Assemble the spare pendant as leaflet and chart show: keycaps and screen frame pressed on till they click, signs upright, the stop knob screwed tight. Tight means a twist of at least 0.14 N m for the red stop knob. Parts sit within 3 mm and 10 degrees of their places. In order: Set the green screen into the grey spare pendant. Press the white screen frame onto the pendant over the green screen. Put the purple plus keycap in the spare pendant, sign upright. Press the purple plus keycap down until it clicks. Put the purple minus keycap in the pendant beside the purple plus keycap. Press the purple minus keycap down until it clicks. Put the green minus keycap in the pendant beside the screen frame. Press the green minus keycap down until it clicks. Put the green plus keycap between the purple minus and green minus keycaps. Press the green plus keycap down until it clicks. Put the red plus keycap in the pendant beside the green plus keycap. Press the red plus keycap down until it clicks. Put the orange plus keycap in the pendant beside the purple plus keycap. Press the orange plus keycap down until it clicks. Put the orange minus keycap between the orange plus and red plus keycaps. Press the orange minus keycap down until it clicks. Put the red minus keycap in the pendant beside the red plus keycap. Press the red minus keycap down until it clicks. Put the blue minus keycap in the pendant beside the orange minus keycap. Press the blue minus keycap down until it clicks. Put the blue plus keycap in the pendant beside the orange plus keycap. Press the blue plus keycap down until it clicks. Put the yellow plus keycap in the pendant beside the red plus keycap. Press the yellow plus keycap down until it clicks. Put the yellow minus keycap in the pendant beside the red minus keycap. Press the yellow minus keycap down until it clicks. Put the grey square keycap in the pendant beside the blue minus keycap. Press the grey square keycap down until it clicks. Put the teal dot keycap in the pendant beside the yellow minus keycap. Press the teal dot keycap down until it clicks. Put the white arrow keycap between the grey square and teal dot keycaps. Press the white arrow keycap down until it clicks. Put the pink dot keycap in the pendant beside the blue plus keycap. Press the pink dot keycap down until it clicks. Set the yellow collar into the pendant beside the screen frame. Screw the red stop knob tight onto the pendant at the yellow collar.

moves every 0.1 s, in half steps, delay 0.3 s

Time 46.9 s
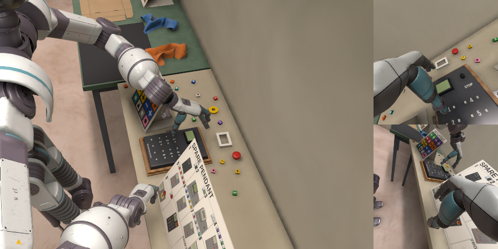C547 R466799428502600507536493593070t521513653i530603655m506604655e423681314 L509799526504600501404504472119t521514652i530372654m506369655e416742614

Le538442514
Le536442511
Le537440509
Le535438507
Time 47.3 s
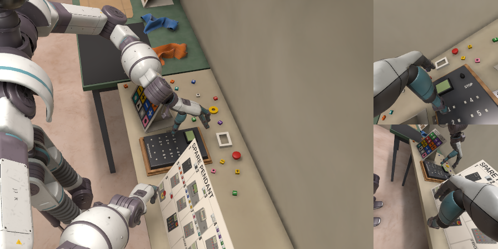C547 R466799428502600507536493593070t521513653i530603655m506604655e422681314 L509799526504600501404504472119t521514652i530372654m506369655e422733617

Le536440503
Le537440501
L500500500e537440499
Le538438495
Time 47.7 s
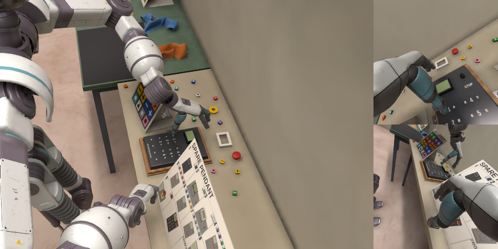C547 R466799428502600507536493593070t521513653i530603655m506604655e422681314 L509799526504600501404504472119t521514652i530372654m506369655e431718619

L500498500e537436491
Le538436489
Le536436486
Le535442484
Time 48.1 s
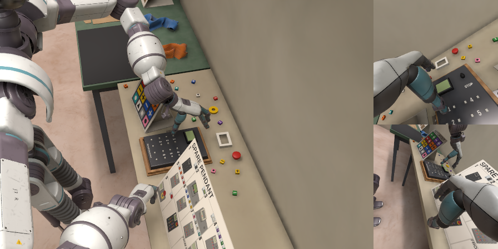C547 R466799428502600507536493593070t521513653i530603655m506604655e422681314 L509799526504600501404504472119t521514652i530372654m506369655e439706618

L501498502
hold
hold
hold
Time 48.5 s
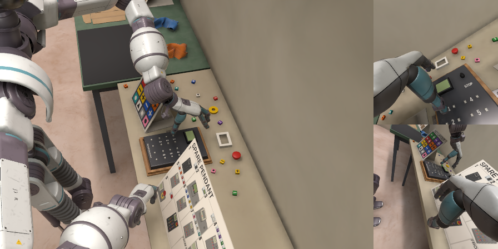C547 R466799428502600507536493593070t521513653i530603655m506604655e422681314 L509799526504600501404504472119t521514652i530372654m506369655e444696616

hold
hold
hold
L506492500t500493502i500503501m500503500
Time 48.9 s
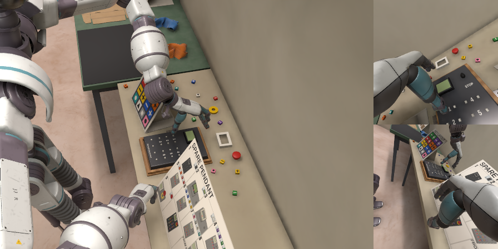C547 R466799428502600507536493593070t521513653i530603655m506604655e422681314 L509799526504600501404504472119t521514652i530372654m506369655e445695615

L518484501500502500500t500489502i500506501m500506500e507482498
L550476504500504500500t500487501i500509500m500509500e514470493
L581478508500508502500t500488500i500510500m500510500e520468486
L603496509500510502500t500491499i500509499m500511500e526482478
L608520513500510502500t500491500i500509500m500511500e529498468
L600546511500508502500i500510500m500511500e530518462
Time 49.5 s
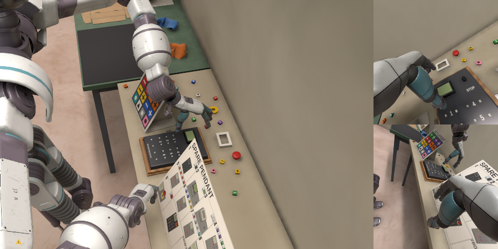C547 R466799428502600507536493593070t521513653i530603655m506604655e422681314 L516796527504600501404504474102t522501654i529381655m506377654e447690614

L590558510500508500500t500493500i500505500m500511500e529530460
L562566507t500496500i500504500m500505500e521540464
L540558506500504498500t500497500i500504500m500504500e513538474
L520540503t500498500m500501500e504526484
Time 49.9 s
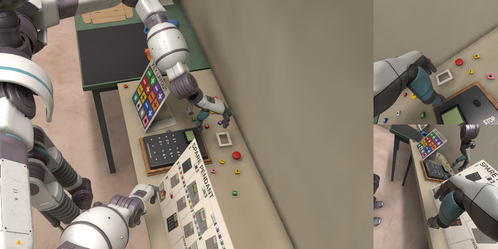C547 R466799428502600507536493593070t521513653i530603655m506604655e422681314 L537801529501600501402501480079t522491653i529392655m506391654e454692606

L506524501t499500500i501500500e502516492
L500508500t500498500i500501500m500501500
Lt499500500
Li500501500
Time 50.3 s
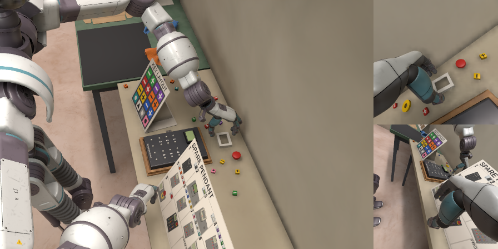C547 R466799428502600507536493593070t521513653i530603655m506604655e423681314 L545811530501600501402501483071t522488653i529396655m506396655e456697602

hold
hold
hold
hold
hold
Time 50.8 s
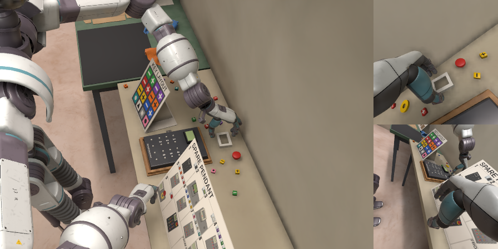C547 R466799428502600507536493593070t521513653i530603655m506604655e422681314 L545812529501600501402502483070t521487653i530397655m506396655e456698602

L500502498
L501506496
L504508493498500500500
L504508493
L504506493
L502508492
L502510492
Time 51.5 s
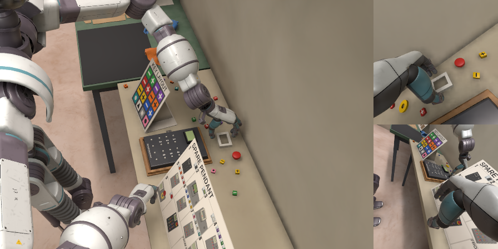C547 R466799428502600507536493593070t521513653i530603655m506604655e422681314 L545813529502600500402502483070t521487653i530397655m506396655e456699601

L501510496
L500510500
L500510502
L500512500
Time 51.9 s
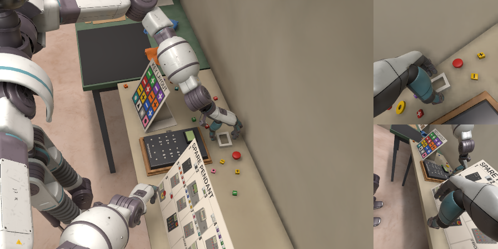C547 R466799428502600507536493593070t521513653i530603655m506604655e422681314 L546815527502600500402502483070t521487653i530397655m506396655e457701600

L500512500
L500510500
L500510500
L500510500
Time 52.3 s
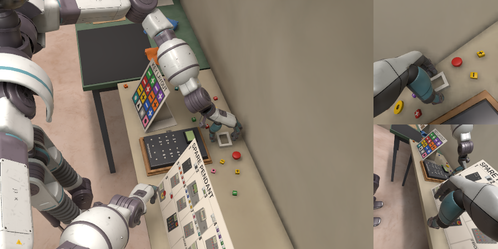C547 R466799428502600507536493593070t521513653i530603655m506604655e422681314 L546817527502600500402502483070t521487653i530397655m506396655e457702599

L500500500t501500500
hold
L500498500
hold
